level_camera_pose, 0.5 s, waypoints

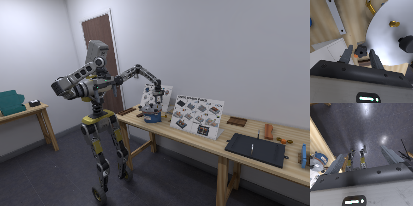R -310 262 924, 0 100 0, -64 0 -77, 110. L -4 550 1595, 0 100 0, -91 0 -41, 50. Base. Camera 699, -3 33 94, 100 9 0
R423566481500600500436500423110 L499638649500600500409500459050 B500500500

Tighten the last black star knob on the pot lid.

R422566481 L499637649500600500409500459000
